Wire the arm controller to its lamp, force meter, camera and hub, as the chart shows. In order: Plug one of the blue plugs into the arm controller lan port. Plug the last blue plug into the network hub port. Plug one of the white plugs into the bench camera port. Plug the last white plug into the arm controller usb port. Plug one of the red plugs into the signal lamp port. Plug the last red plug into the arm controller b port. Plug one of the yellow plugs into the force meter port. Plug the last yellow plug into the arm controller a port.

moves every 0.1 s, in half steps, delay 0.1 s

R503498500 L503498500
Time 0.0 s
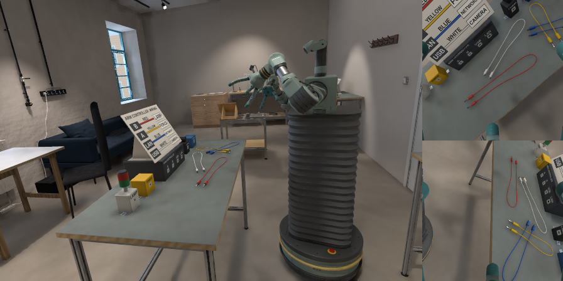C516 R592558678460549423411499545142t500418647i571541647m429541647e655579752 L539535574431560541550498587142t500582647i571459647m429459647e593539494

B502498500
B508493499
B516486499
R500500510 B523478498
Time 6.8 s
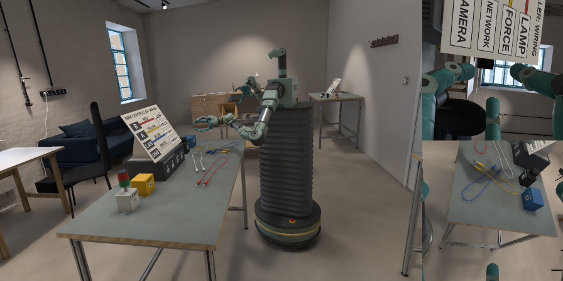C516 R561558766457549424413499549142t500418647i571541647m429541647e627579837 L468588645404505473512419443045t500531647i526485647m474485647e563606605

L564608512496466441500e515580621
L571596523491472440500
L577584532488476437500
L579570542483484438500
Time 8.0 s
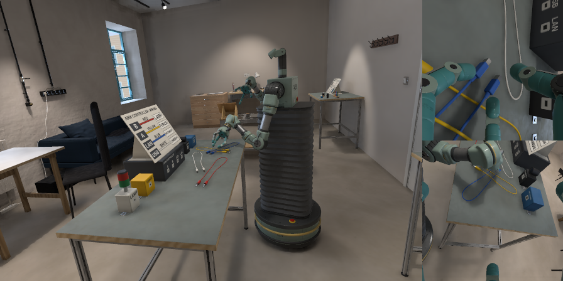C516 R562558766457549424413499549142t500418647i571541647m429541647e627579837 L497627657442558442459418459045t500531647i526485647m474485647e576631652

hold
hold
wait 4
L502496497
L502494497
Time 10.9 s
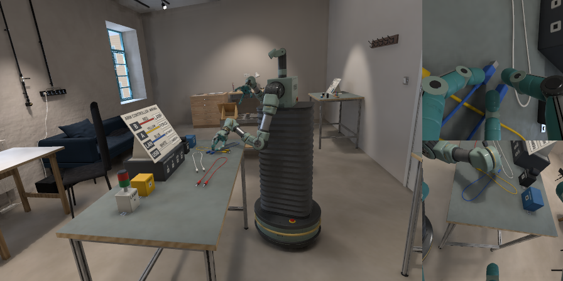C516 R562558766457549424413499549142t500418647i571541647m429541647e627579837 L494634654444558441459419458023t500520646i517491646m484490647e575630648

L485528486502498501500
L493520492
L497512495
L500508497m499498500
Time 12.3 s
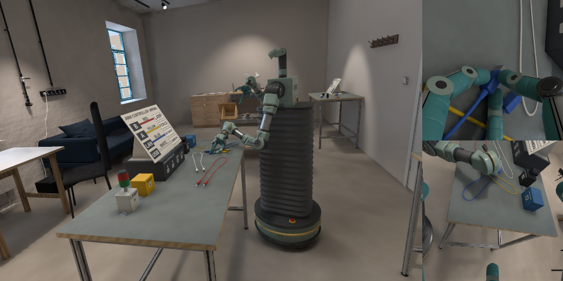C516 R562558766457549424413499549142t500418647i571541647m429541647e627579837 L491639652444558441461419457014t500516646i513496646m486496646e574629644

Lt500495500i495499501m505499501
Lt500492496i490502496m510502496
Lt500479488i475510483m525510483
Lt500469479i464517468m537517468
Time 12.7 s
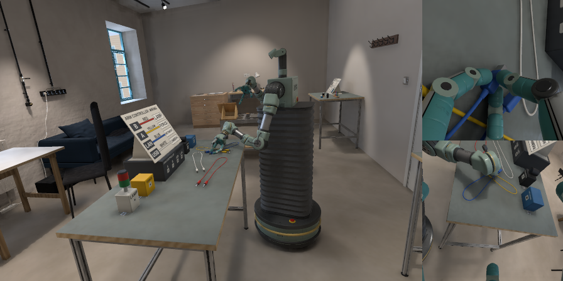C516 R562558766457549424413499549142t500418647i571541647m429541647e627579837 L491639652444558441461419457009t500513647i511498647m488497647e574629644

Lt500467477i462518465m538518465
Lt500469478
L501508498
hold
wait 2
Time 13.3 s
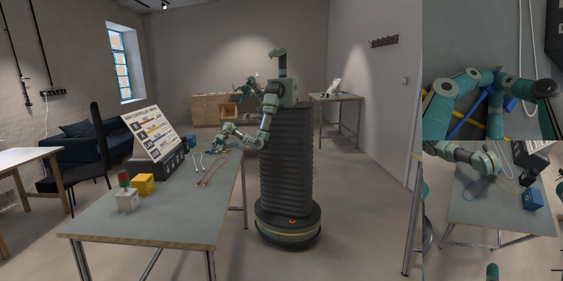C516 R562558766457549424413499549142t500418647i571541647m429541647e627579837 L491639652444557440461418458005t500510645i510498646m489498646e574629644

hold
Lt500492494i466516470m535516470
Lt500513498i471513478m529513478
Lt500511497
Lt500510496i471509480m529509480
Li471504481m529504481
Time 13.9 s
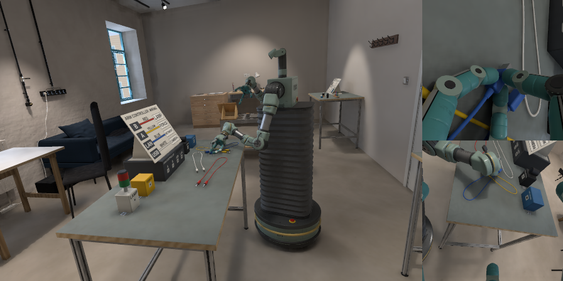C516 R561558766457549424413499549142t500418647i571541647m429541647e627579837 L491641652444558441460419457015t500522643i510506644m489505644e575629644

Lt500498500m529502482
hold
hold
hold
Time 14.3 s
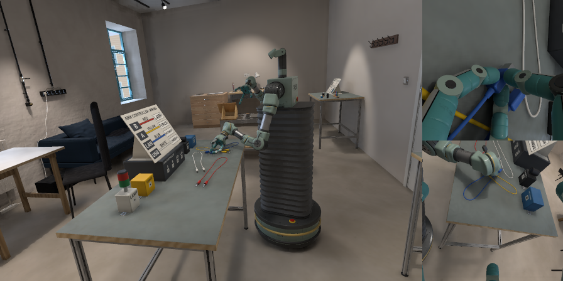C516 R562558766457549424413499549142t500418647i571541647m429541647e627579837 L491640652444558441460419457015t500522643i510506644m489505644e575629644

Lt500490503
Lt500491504
hold
Li471506479m530505480
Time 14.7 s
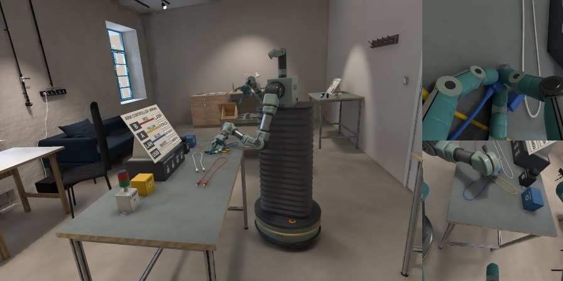C516 R561558766457549424413499549142t500418647i571541647m429541647e627579837 L491640652444558441461419457011t500518647i510504645m489503645e575629644

hold
hold
L501496498
L501488498
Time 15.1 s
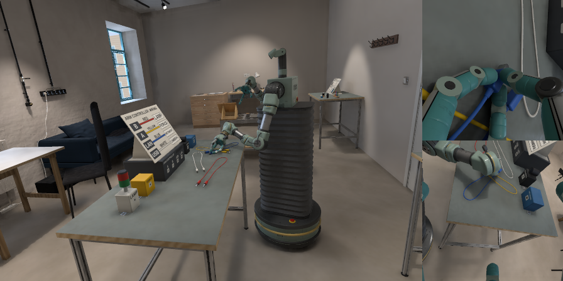C516 R562558766457549424413499549142t500418647i571541647m429541647e627579837 L491640652444558441461418457011t500518648i510503645m489503645e574629644

L502474497500502497500e488498503
L502462494497504498500
L501450486489508494500
L503448477482512491500
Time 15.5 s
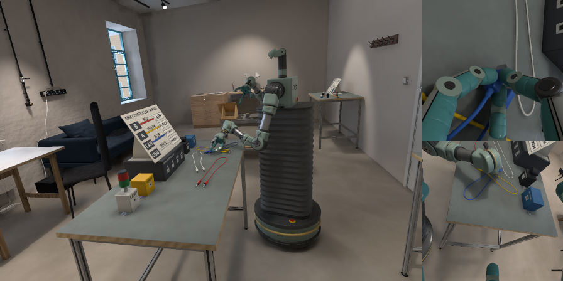C516 R561558766457549424413499549142t500418647i571541647m429541647e627579837 L491636651444558441459419459010t500517648i510503645m489502645e574629644

L503450464470520487500
L503456451461526482500
L504460442452532477500
L504462440450534476500
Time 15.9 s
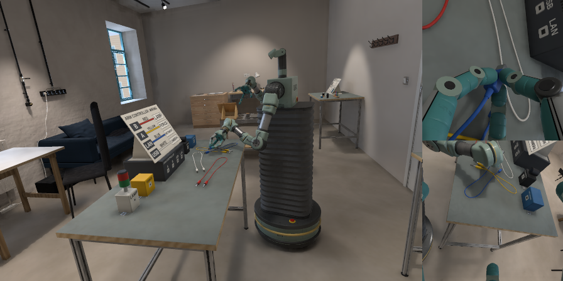C516 R561558766457549424413499549142t500418647i571541647m429541647e627579837 L491628645441552438449417479010t500517648i510503645m489502645e571627639

L504464437449536475500
L501466437447536476500
L494470439447536476500
L484474442446536478500
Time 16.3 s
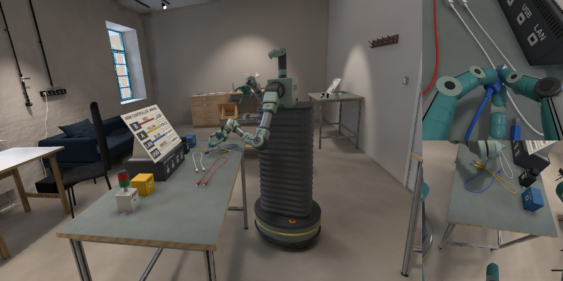C516 R561558766457549424413499549142t500418647i571541647m429541647e627579837 L491622635435541437437424515010t500517648i510503645m489502645e570620621

L468482444448536479500
L452490447446536481500
L438496449446536481500
L431500451445536482500
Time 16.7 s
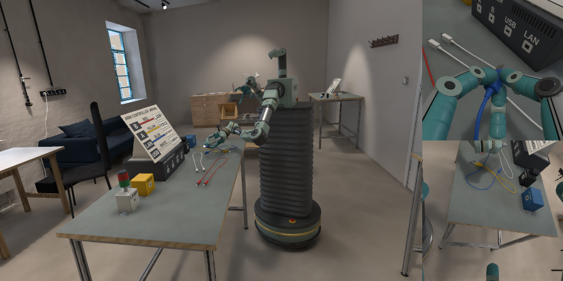C516 R561558766457549424413499549142t500418647i571541647m429541647e627579837 L484620626426530440436442550010t500517648i510503645m489502645e565604603

L427502450446536485500
L427504450444536487500
L427508453446536488500
L431514458449534490500
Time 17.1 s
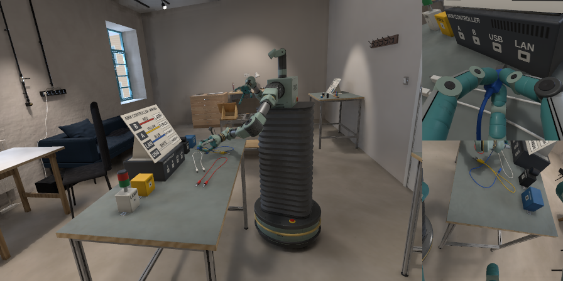C516 R561558766457549424413499549142t500418647i571541647m429541647e627579837 L471620619416518448445468577010t500517648i510503645m489502645e557587594

L437524471453532491500
L444532481459528494500
L452538493467522494500
L462540500475518496500
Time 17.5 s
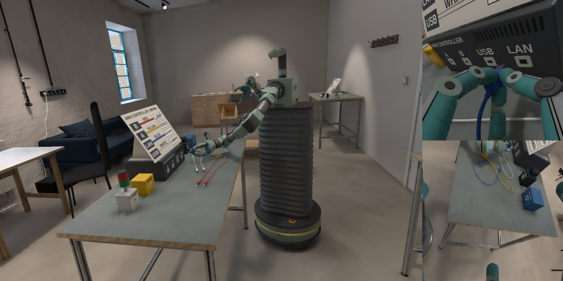C516 R561558766457549424413499549142t500418647i571541647m429541647e627579837 L460625614409510460459493591010t500517648i510503645m489502645e553580592

L472534503482512496500
L482524504488508499500
hold
hold
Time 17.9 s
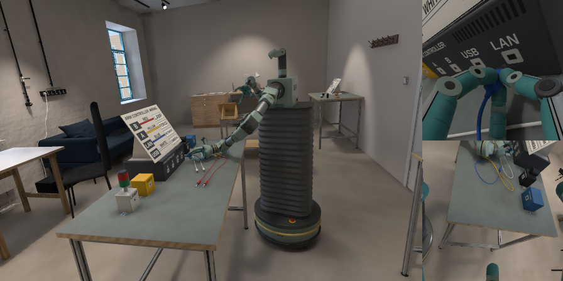C516 R561558766457549424413499549142t500418647i571541647m429541647e627579837 L455631614406507465465503594010t500517648i510503645m489502645e551584596

hold
L502496501500502500500
hold
hold
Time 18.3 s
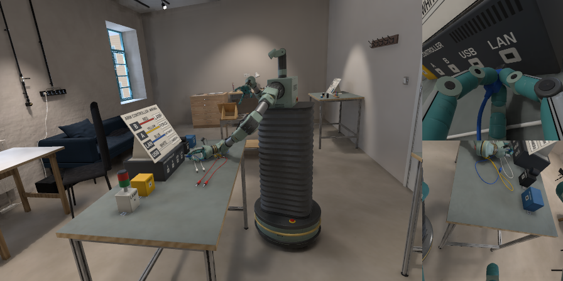C516 R561558766457549424413499549142t500418647i571541647m429541647e627579837 L455631615406507466466504594010t500517648i510503645m489502645e551584596

hold
hold
hold
L497496500500504500500
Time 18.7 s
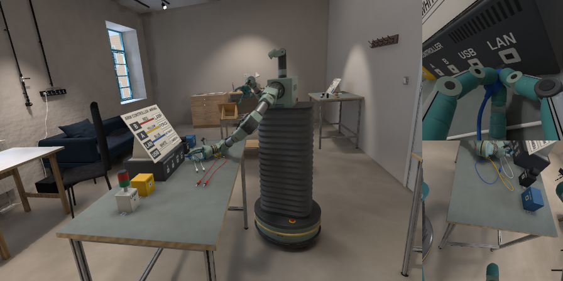C516 R561558766457549424413499549142t500418647i571541647m429541647e627579837 L455631615406507466467504594010t500517648i510503645m489502645e551584596

L493498499500510500500
L484496500500516503500
L479498501500518503500
L478498503499514502500
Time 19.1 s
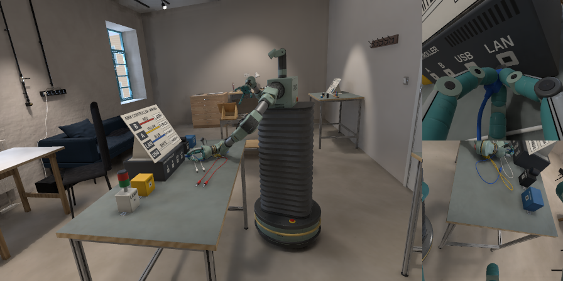C516 R561558766457549424413499549142t500418647i571541647m429541647e627579837 L453631615404507472472503596010t500517648i510503645m489502645e551583595

L479496504500508500500
L483496505
L489496504
hold
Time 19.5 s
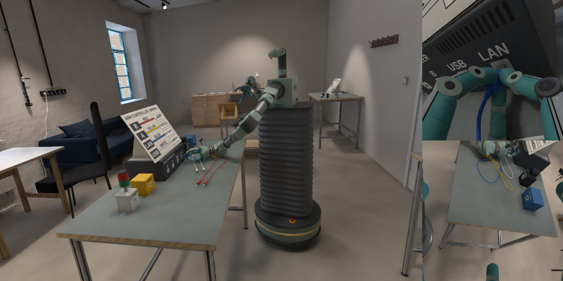C516 R561558766457549424413499549142t500418647i571541647m429541647e627579837 L449631616403506476477503597010t500517648i510503645m489502645e550582596

L494496501
hold
hold
hold
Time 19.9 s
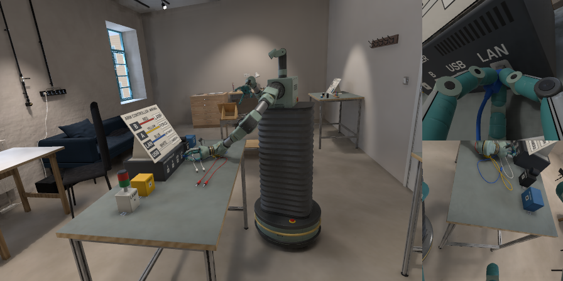C516 R562558766457549424413499549142t500418647i571541647m429541647e627579837 L449631616403507476477503597010t500517648i510503645m489502645e550583596

hold
L493496499
L489496501
L479496504
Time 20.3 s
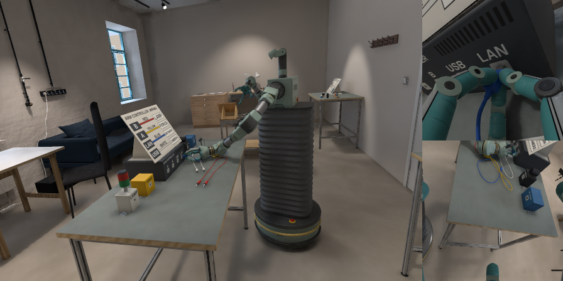C516 R562558766457549424413499549142t500418647i571541647m429541647e627579837 L448631616403507477477503597010t500517648i510503645m489502645e550583596

L475494506
L473494505
L472494503
hold
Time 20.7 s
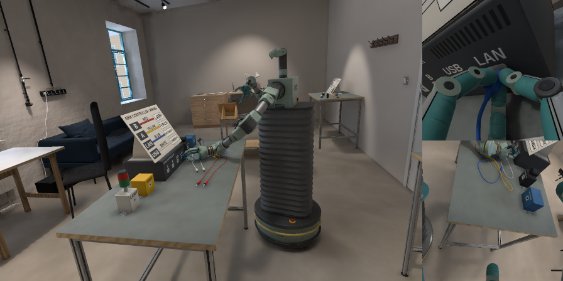C516 R562558766457549424413499549142t500418647i571541647m429541647e627579837 L446631616403507476477504597010t500517648i510502645m488502645e549584598

hold
hold
hold
L497494498
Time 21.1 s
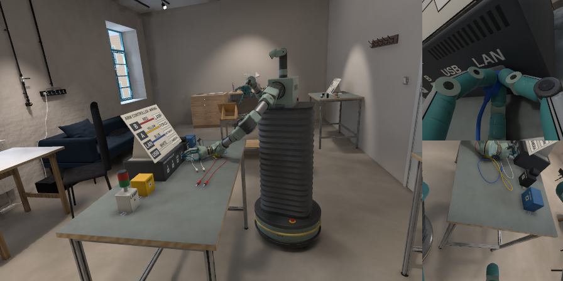C516 R562558766457549424413499549142t500418647i571541647m429541647e627579837 L446631616403507476477504597009t500516648i509502644m488502645e548584598

L509494495
L509494495
L508494496
hold
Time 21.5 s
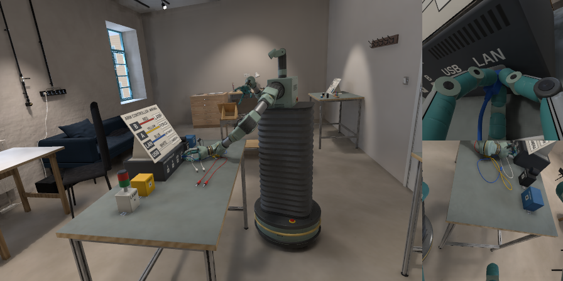C516 R561558766457549424413499549142t500418647i571541647m429541647e627579837 L446631616403507477477503597010t500517648i509502644m488502645e549583598

hold
hold
hold
hold
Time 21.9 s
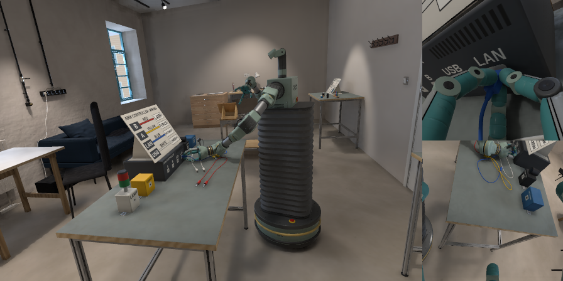C516 R561558766457549424413499549142t500418647i571541647m429541647e627579837 L447631616403507477477503597010t500517649i510503644m488502645e549583597

L503494500t500497498i482503490m519502490
L500494500t500504497i511485502m490488501
Lt500505497i513482502m489486501
L500496497t500505498i514481502m488484501
L502500497t500502500i507493502m491486501
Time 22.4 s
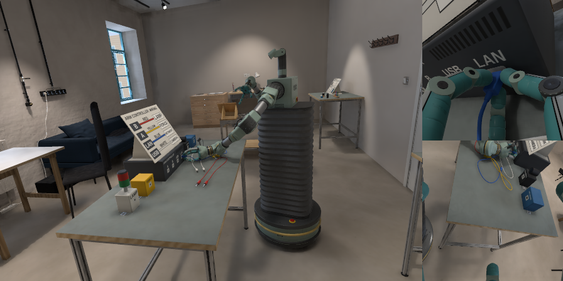C516 R561558766457549424413499549142t500418647i571541647m429541647e627579837 L446630616403507477477503597019t500520646i514493645m484498645e549583597

Lt500500501i500501501m494487501
Li497504500m495489500
Lm496491501
Lt500506502i502500500m491492501
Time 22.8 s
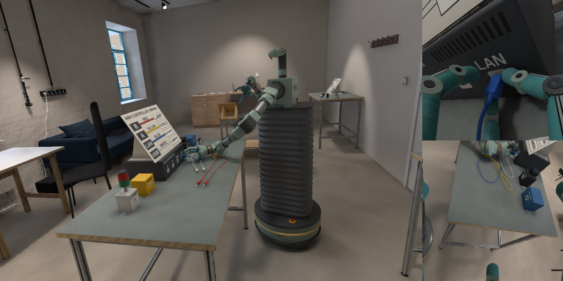C516 R562558766457549424413499549142t500418647i571541647m429541647e627579837 L446630617403507476476503597030t500521646i520487647m481486646e549583598

L505504494t500512501i507497500m486491500
L508502496t500514501m485493500
L514500498t500515501m485494500
L522500502t500514502m486495501
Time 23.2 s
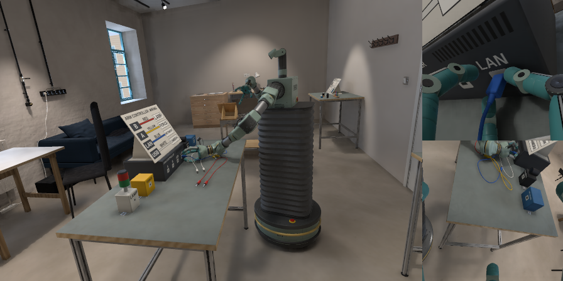C516 R562558766457549424413499549142t500418647i571541647m429541647e627579837 L446630616403506476476503597039t500524645i524486647m477481646e549583597

L531498506t500512502m488497501
L540496511t500509502m489499501
L546490516507498501500t500501501
L546480519513496500500t500494500m494502500
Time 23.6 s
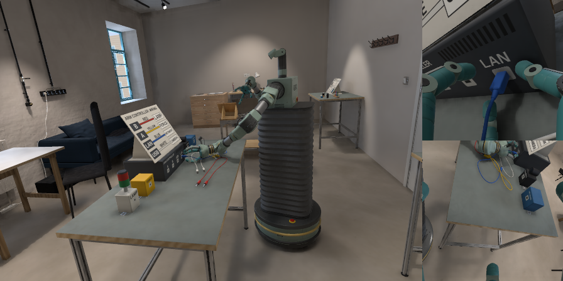C516 R561558766457549424413499549142t500418647i571541647m429541647e627579837 L449629616403506476477504597054t500538647i526485647m470479647e550581595

L542468518526492500500t500492499m496503500
L536454513537488498500m500503500
L525442510547482499500m503503500
L521434509554480499500m505503500
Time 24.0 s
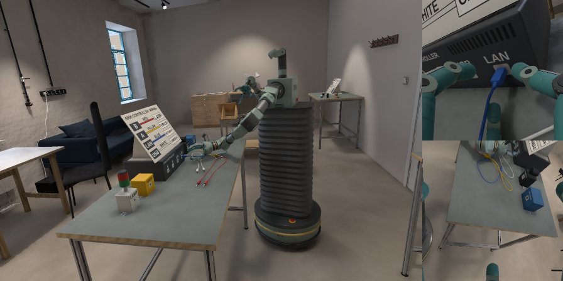C516 R561558765457549424413499549142t500418647i571541647m429541647e627579837 L456625619404510474473492596052t500532647i526485647m464482647e552578592

L516432522557474499500m506503500
L512436537557472502500m506502500
L505442562556466500500m505501500
L499450583554462502500e461574569
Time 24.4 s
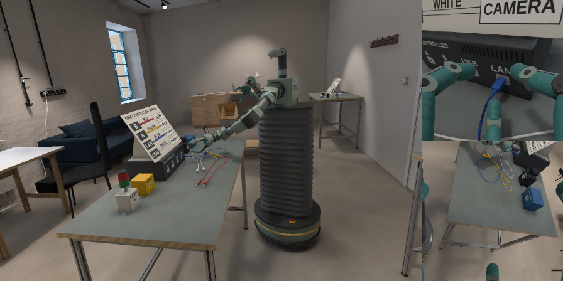C516 R561558766457549424413499549142t500418647i571541647m429541647e627579837 L459615622408520466461464584047t500531647i526485647m470485647e552574590

L507458595550460501500m502500500
L523466600546460503500
L551476594545460505500
L579484585542462505500
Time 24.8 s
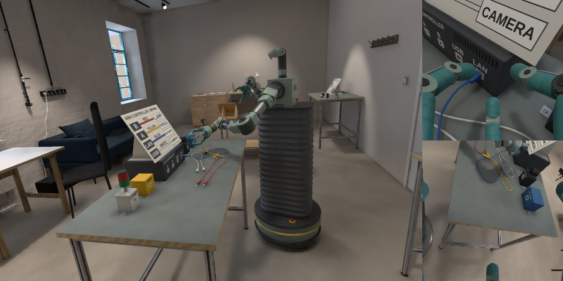C516 R561558766457549424413499549142t500418647i571541647m429541647e627579837 L460608636417532454445441559045t500531647i526485647m473485647e546587603

L607494571539462508500
L626500563537464508500e567646651
L627504552532466508500e585636661
L619506543528470507500e589612659
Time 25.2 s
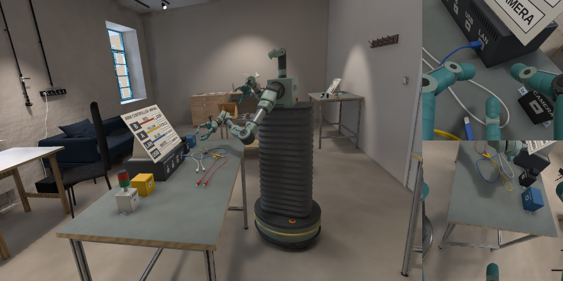C516 R561558766457549424413499549142t500418647i571541647m429541647e627579837 L475607649426542447437428531045t500531647i527485647m474485647e551610624

L595504531522476504500e574578632
L570504522515482504500e556550600
L540502511e533526562
L520500503503494500500e515510532
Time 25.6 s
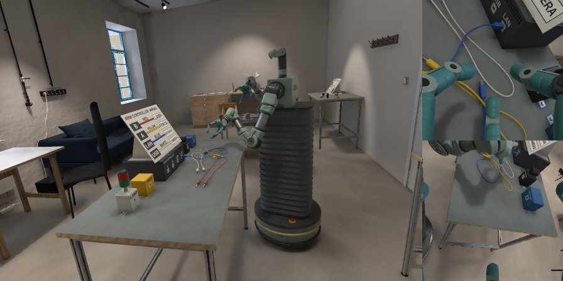C516 R562558766457549424413499549142t500418647i571541647m429541647e627579837 L492608655433548444437423511045t500531647i526485647m474485647e564626647

Le503502512
L502498497500498500500
hold
hold
